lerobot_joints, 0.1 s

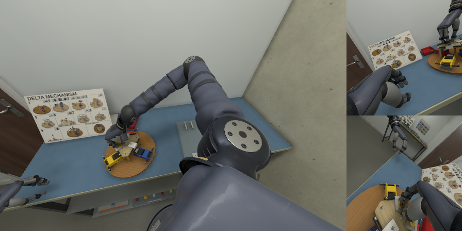R joints 97 53 -122 113 62 -30 32, 501 -164 129, 0 0 -100, 73 68 0, 12, tips 14 33 125, 24 60 126, 6 60 125, -9 40 57, -21 41 52. L joints 36 31 -31 74 90 -56 -38, 613 144 101, -1 -47 -88, -68 65 -34, 20, tips 15 -30 124, 21 -64 126, 4 -64 125, -12 -65 122, -27 -67 110. Torso joints 796. Base. Head -55 46. Camera 96 -66 659, 40 -58 -72, -82 -57 0
{"right_j1.pos": 97.0, "right_j2.pos": 53.0, "right_j3.pos": -122.0, "right_j4.pos": 113.3, "right_j5.pos": 62.2, "right_j6.pos": -30.3, "right_j7.pos": 32.4, "right_grip.pos": 12, "right_thumb_x.pos": 13.6, "right_thumb_y.pos": 33.0, "right_thumb_z.pos": 124.7, "right_index_x.pos": 24.2, "right_index_y.pos": 59.8, "right_index_z.pos": 125.8, "right_middle_x.pos": 6.5, "right_middle_y.pos": 59.9, "right_middle_z.pos": 125.2, "right_ring_x.pos": -9.4, "right_ring_y.pos": 40.3, "right_ring_z.pos": 57.4, "right_little_x.pos": -21.2, "right_little_y.pos": 40.5, "right_little_z.pos": 52.0, "left_j1.pos": 35.9, "left_j2.pos": 31.1, "left_j3.pos": -31.3, "left_j4.pos": 73.8, "left_j5.pos": 90.3, "left_j6.pos": -55.8, "left_j7.pos": -38.0, "left_grip.pos": 21, "left_thumb_x.pos": 15.1, "left_thumb_y.pos": -29.6, "left_thumb_z.pos": 124.4, "left_index_x.pos": 21.0, "left_index_y.pos": -64.4, "left_index_z.pos": 125.6, "left_middle_x.pos": 4.1, "left_middle_y.pos": -64.4, "left_middle_z.pos": 125.0, "left_ring_x.pos": -12.5, "left_ring_y.pos": -64.7, "left_ring_z.pos": 121.7, "left_little_x.pos": -27.5, "left_little_y.pos": -66.8, "left_little_z.pos": 109.6, "t1.pos": 796.0, "forward.pos": 0.0, "left.pos": 0.0, "turn_left.pos": 0.0, "pan.pos": -55.5, "tilt.pos": 45.7}

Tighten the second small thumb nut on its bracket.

{"right_j1.pos": 90.7, "right_j2.pos": 53.2, "right_j3.pos": -114.6, "right_j4.pos": 117.6, "right_j5.pos": 45.2, "right_j6.pos": -43.9, "right_j7.pos": 59.1, "right_grip.pos": 0, "right_thumb_x.pos": 17.6, "right_thumb_y.pos": 49.0, "right_thumb_z.pos": 119.7, "right_index_x.pos": 22.2, "right_index_y.pos": 51.8, "right_index_z.pos": 122.8, "right_middle_x.pos": 5.5, "right_middle_y.pos": 54.9, "right_middle_z.pos": 122.2, "right_ring_x.pos": -10.4, "right_ring_y.pos": 41.3, "right_ring_z.pos": 56.4, "right_little_x.pos": -20.9, "right_little_y.pos": 40.7, "right_little_z.pos": 51.7, "left_j1.pos": 35.9, "left_j2.pos": 31.1, "left_j3.pos": -31.2, "left_j4.pos": 73.7, "left_j5.pos": 90.4, "left_j6.pos": -55.8, "left_j7.pos": -38.2, "left_grip.pos": 20, "left_thumb_x.pos": 15.1, "left_thumb_y.pos": -29.7, "left_thumb_z.pos": 124.4, "left_index_x.pos": 20.9, "left_index_y.pos": -64.1, "left_index_z.pos": 125.6, "left_middle_x.pos": 4.1, "left_middle_y.pos": -64.0, "left_middle_z.pos": 125.2, "left_ring_x.pos": -12.5, "left_ring_y.pos": -65.3, "left_ring_z.pos": 121.7, "left_little_x.pos": -27.4, "left_little_y.pos": -67.5, "left_little_z.pos": 109.5, "t1.pos": 796.1, "forward.pos": 0.0, "left.pos": 0.0, "turn_left.pos": 0.0, "pan.pos": -55.4, "tilt.pos": 45.7}
